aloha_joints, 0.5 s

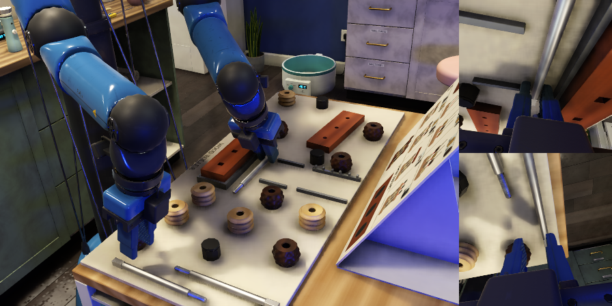R joints 10 39 49 -6 -100 -23, 597 -333 63, -21 -6 -98, 22 -98 1, 28. L joints -30 35 46 -19 -100 -46, 533 41 28, -11 44 -89, -97 -25 0, 15. Torso joints 780. Base. Camera 1149 -620 559, -64 58 -50, 70 71 -7
[-0.516, 0.619, 0.804, -0.337, -1.746, -0.811, 0.16, 0.181, 0.688, 0.852, -0.098, -1.742, -0.408, 0.30, 0.780, 0.000, 0.000, 0.000]

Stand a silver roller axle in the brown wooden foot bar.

[-0.514, 0.620, 0.799, -0.333, -1.745, -0.813, 0.00, 0.204, 0.714, 0.790, -0.106, -1.720, -0.462, 0.30, 0.780, 0.000, 0.000, 0.000]
